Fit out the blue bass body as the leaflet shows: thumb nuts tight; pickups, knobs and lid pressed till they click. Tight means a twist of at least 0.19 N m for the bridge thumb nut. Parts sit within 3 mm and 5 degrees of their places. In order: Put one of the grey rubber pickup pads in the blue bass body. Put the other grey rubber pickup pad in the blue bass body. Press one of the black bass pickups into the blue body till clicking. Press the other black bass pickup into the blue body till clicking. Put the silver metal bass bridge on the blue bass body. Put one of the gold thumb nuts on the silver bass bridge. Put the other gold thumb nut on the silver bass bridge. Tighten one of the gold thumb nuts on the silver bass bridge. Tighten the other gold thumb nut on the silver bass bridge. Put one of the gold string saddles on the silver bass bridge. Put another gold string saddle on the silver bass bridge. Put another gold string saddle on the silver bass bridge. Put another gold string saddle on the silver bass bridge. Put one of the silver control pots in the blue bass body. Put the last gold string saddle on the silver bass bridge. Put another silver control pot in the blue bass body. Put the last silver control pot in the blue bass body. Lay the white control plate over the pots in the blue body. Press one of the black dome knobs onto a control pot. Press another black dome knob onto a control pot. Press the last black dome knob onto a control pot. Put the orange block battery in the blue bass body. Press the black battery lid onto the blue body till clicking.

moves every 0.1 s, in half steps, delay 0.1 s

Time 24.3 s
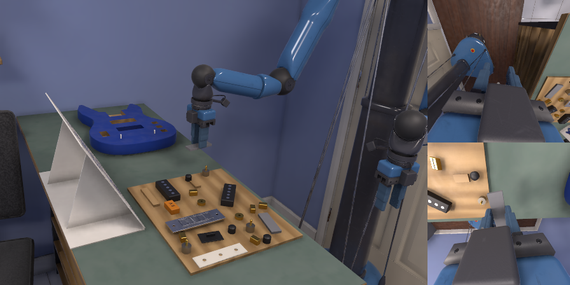C523 R494640563500600500436500577029e563591602 L623640482499600500407499463039e672599543

R494502506
hold
hold
hold
B503497497
B508493492
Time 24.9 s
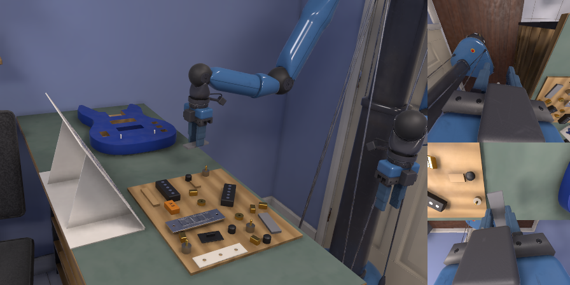C523 R493640564500600500434500575029e562591603 L623640482500600500407500464039e672599543

R498506501 L498504501 B514487487
B519482482
B523478478
B527475474
B530472471
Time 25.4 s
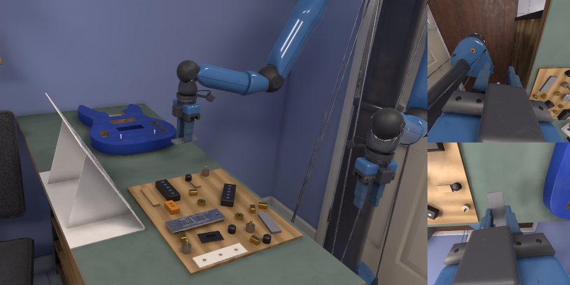C523 R480640573500600500438500579029e551591607 L606640483499600500405499469039e658599541

B532469469
B533468468
B533468467
B532469468
B531471470
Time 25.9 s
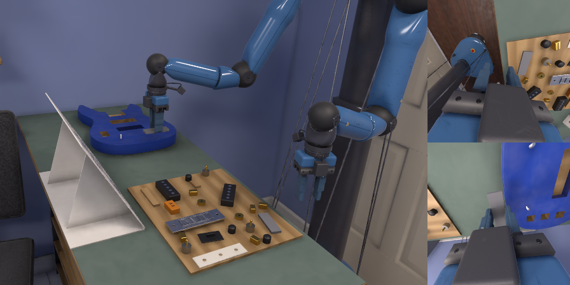C523 R450640594500600500449500586029e524591620 L563640489500600500402500482039e619599540

B528474472
B524477476
B520481480
B516486485
B510491490
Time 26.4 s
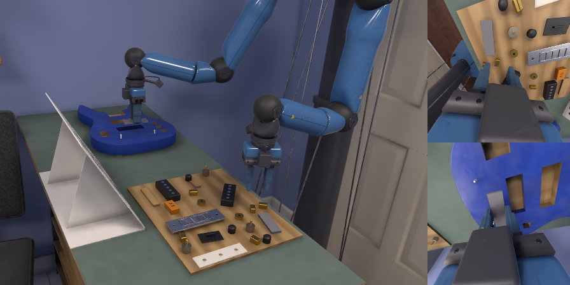C523 R431640612500600500457500590029e508591629 L534640496500600500400500491039e597599541

B504496495
hold
hold
hold
hold
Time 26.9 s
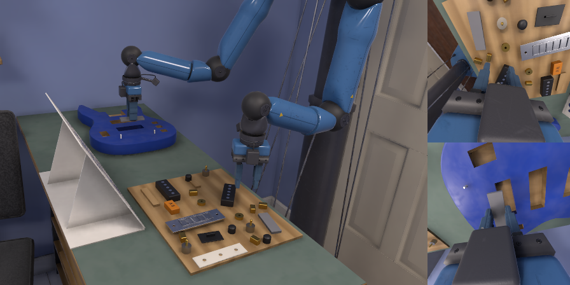C523 R430640614500600500459500591029e507591630 L531640497499600500400499492039e595599542

hold
R496506505500498500500 L502504496500498500500
R495506508500496500500 L511504491500496500500
R494506513500494500500 L524504483500490500500
R491506520500490500500 L535502476500486500500
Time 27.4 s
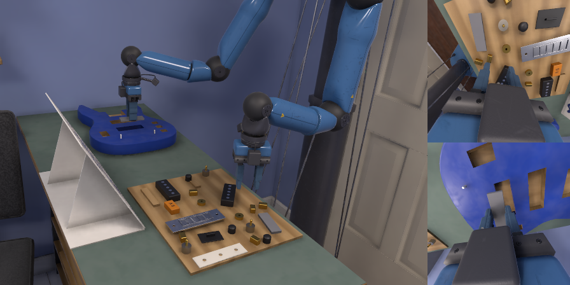C523 R429640615500600500457500590029e507591631 L531640496500600500400500491039e595599542

R489512523500490500500 L537502472500486500500
R488518522500490500500 L539504471499484498500
R491518515500492500500 L537506472499484498500
R494516509501496502500 L534504475500486500500
R498510504 L525502480500490500500
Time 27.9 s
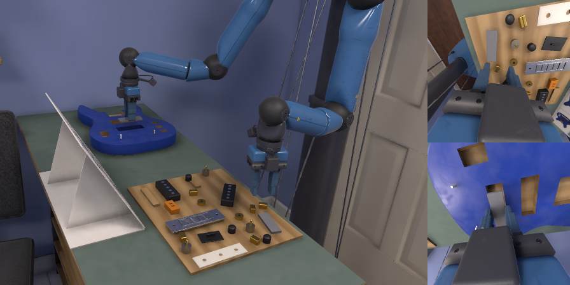C523 R426643620501600500449500586029e505590632 L542640489500600500403500477039e598599543

L516504488499494498500
R501506502
R500508500 L502504499
R500508500 L500502500500500500500
hold
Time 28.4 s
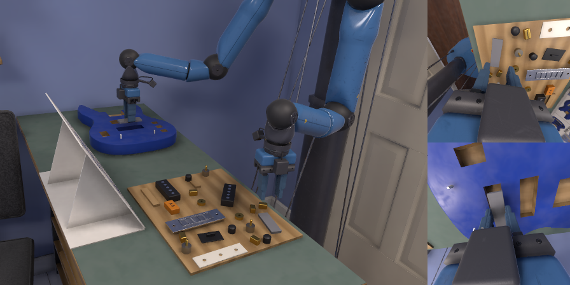C523 R426644621500600500449500586029e505590632 L545640486500600500404500472039e599599543

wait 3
R500504500
L500504500
R501504497
R503506493
R503516493
R502524496
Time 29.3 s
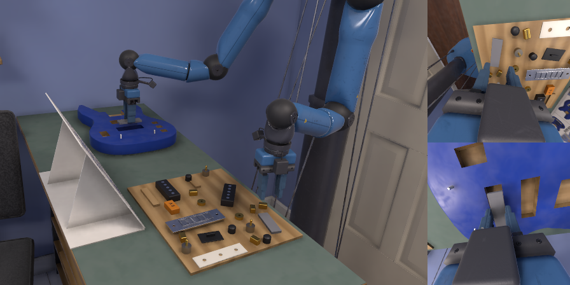C523 R426645620500600500449500586029e505590632 L545640486500600500404500472039e598599543

R502528499
R500530500
R500524500
R500516500
R500508500500502500500
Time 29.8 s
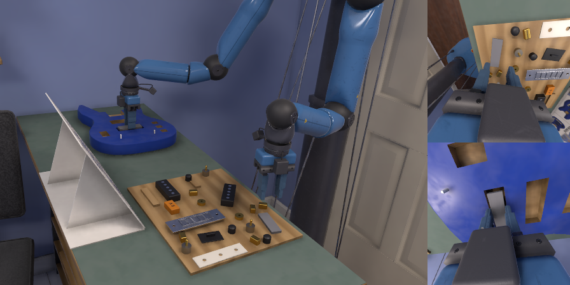C523 R426651620500600500449500586029e505590632 L545640486500600500404500472039e599599543

R500504500
hold
hold
R500504500500500500514
R500504500500500500508
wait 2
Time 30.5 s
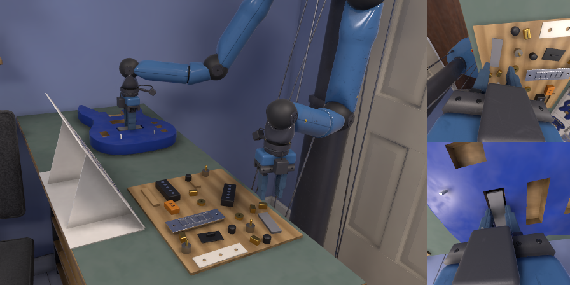C523 R426652620500600500450500586029e505590632 L545640486500600500404500472039e598599543

hold
hold
R502498499500498500500 L503508501
R505488497 L507516500500498500500
R512476488500494500510 L512530500500494500500
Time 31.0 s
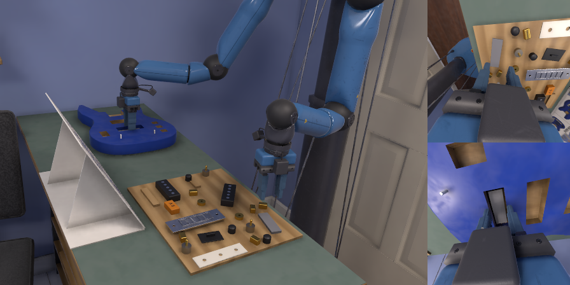C523 R426652620500600500449500586037e505590632 L545640486500600500404500472039e599599543

R520460479500490500500 L513548499500494500500
R529456471500486500500 L512558500500496500500
R533464466499484498500 L507560500
R532478464499484498500 L504552500
R531494467500484500500 L502536499
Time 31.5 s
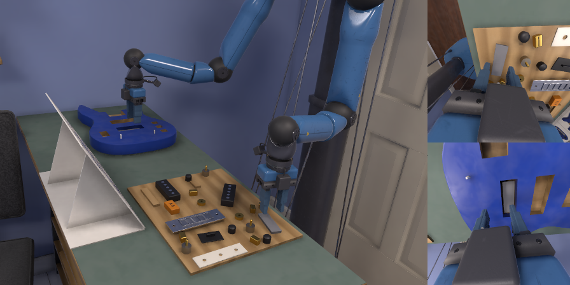C523 R432641613500600500441500580047e510592630 L548652486500600500405500468039e601600545

R527502472500486500500 L500520500
R518504480499492498500
R510504489499496498500
R503504498500498500500
hold
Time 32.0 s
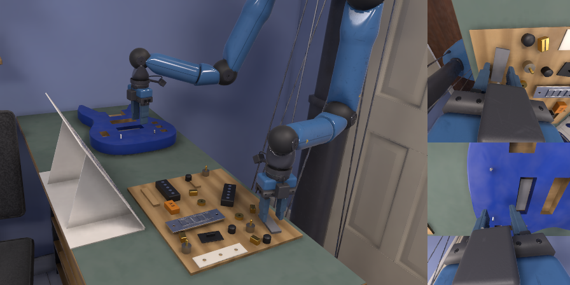C523 R438640607500600500432500574047e514593629 L548657486500600500405500468039e601600546

L500504500
hold
L500504500500498500500
hold
hold
L499514503
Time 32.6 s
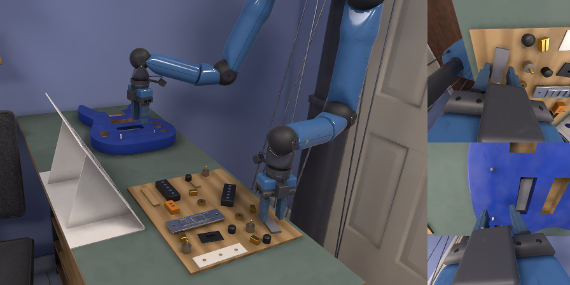C523 R438640607500600500432500574047e514593629 L548657486500600500406500467039e601600546

L498524504
L499522503
L500514500
L500508500
hold
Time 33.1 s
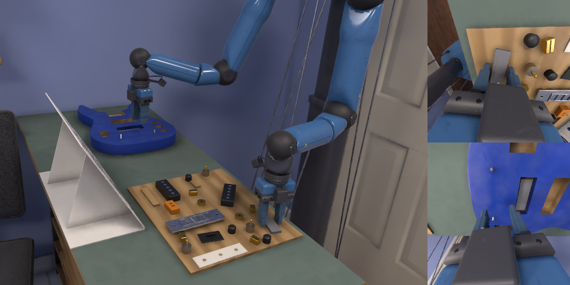C523 R438640607500600500432500574047e514593629 L548661486500600500406500467039e601600546

L500504500500500500477
hold
hold
hold
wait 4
R506504494500498500500 L500494500
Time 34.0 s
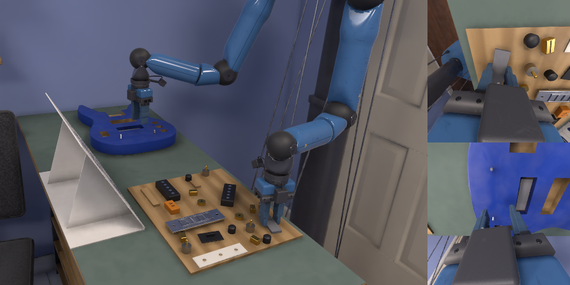C523 R438640607500600500432500574047e514593629 L548661486500600500406500467029e601600546

R512504485500496500500 L500482500
R524502474500494500500 L500466500
R535502462500492500500 L499452498500504500500
R550504448500488500500 L500440496500516500500
R562504436500486500500 L499436491500528500500
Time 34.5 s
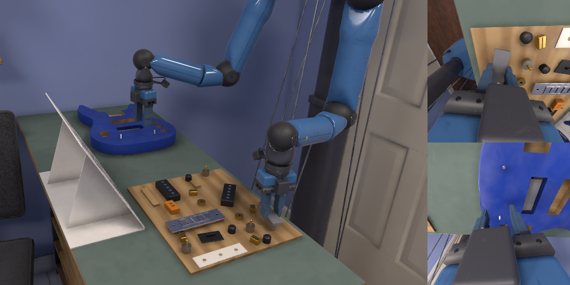C523 R444640600500600500428500570047e519595628 L548651486500600500405500470029e601599545

R572504423500482500500 L497448483500544500500
R580504413499480498500 L495466477502558499500
R584504408499480498500 L494484475502568499500
R585504405500478500500 L493496474500572500500
R588504406499478498500 L494502475500568500500
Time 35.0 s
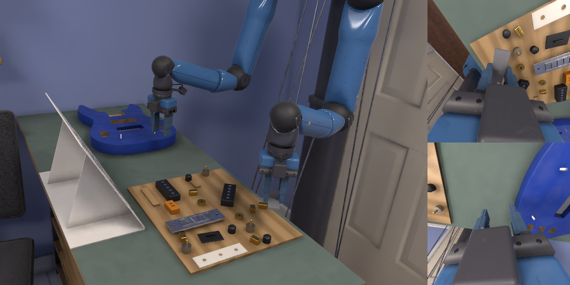C523 R463640579500600500418500557047e527597625 L547640481500600500401500514029e597599541

R588504406499478498500 L495504477500562500500
R586504407499478498500 L498504485500548500500
R588502406499480498500 L496502490498532501500
R588502406499480498500 L499504494500516500500
R585504405499478498500 L499504498500506500500
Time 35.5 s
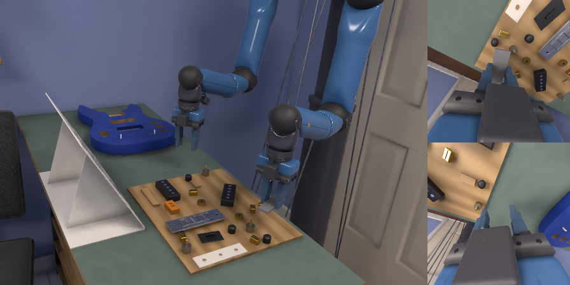C523 R488640553500600501408500539047e532596618 L545640476500600500421500561029e594599537

R585510405499478498500
R583516406497480499500
R576528418497482499500
R565540430499484498500
R551548442499486498500
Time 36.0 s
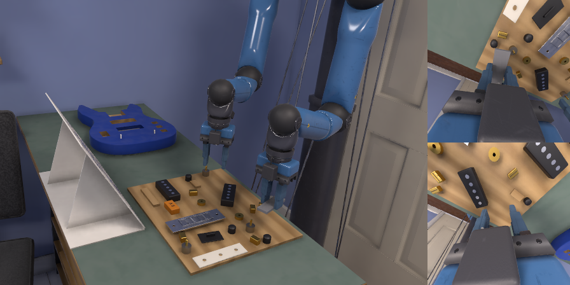C523 R512644526500600501402500519047e535591601 L545640476500600500422500563029e594599537

R540550454498490501500
R526540470498494501500
R513524483499496498500
R506512491
R501508497
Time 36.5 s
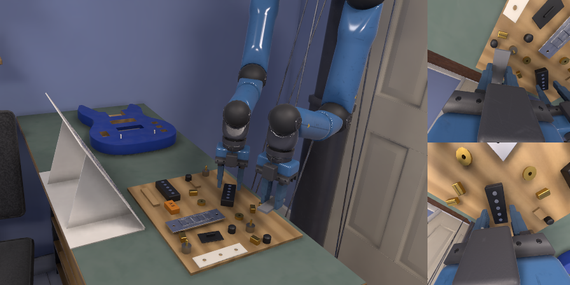C523 R520653517500600501401500512047e537588595 L545640476500600500422500563029e594599537

hold
hold
hold
R500516500
R498528501
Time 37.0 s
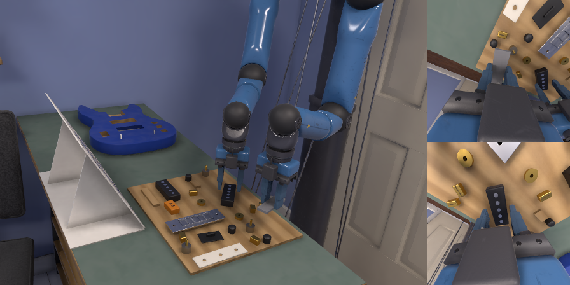C523 R520654517500600500401500512047e537588595 L545640476500600500422500563029e594599537

R498526501500502500500
R500518500
R500510500
hold
R500502500500500500477
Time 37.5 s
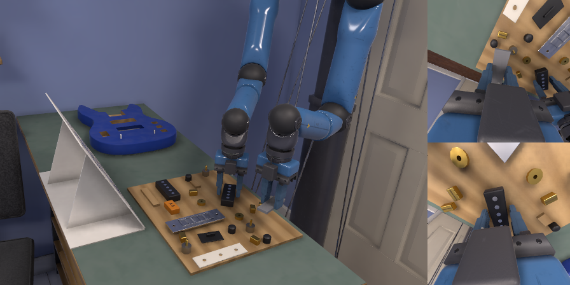C523 R520659517500600500401500513047e536587594 L545640476500600500422500563029e594599537

hold
hold
hold
hold
hold
hold
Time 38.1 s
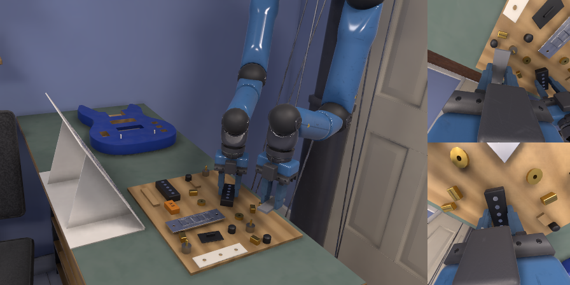C523 R520658517500600500401500513037e536587594 L545640476500600500422500563029e594599537

hold
R501494502 L496504505
R499480503 L488504512
R492460510498504501500 L476504522
R484444519500510500500 L464504529
R476438534500516500500 L455502537
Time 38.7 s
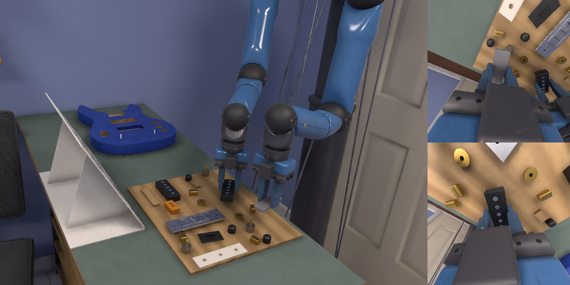C523 R519653518500600500401500514037e536589596 L542640478500600500422500563029e594599537

R466444544500522500500 L449502543
R460464550502526499500 L449504543
R457482552502528499500 L453504538
R462494549501524502500 L465502526
R469500540501520502500 L478502518
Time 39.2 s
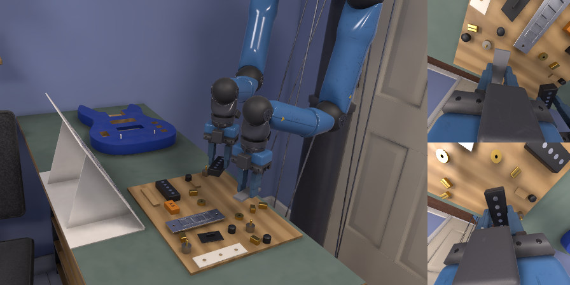C523 R510640530501600500406501534037e535592605 L529640489500600500422500563029e591598538

R477504528500516500500 L490504511
R487504517500510500500
R496504509
hold
hold
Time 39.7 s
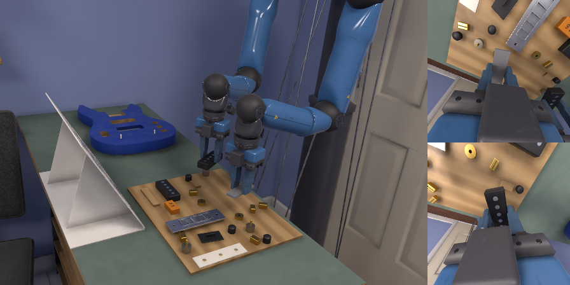C523 R505640537500600500411500546037e534594610 L526640492500600500422500563029e590598538

B500499499
B502493493
L498502501 B505481482
B508468470
B511457460
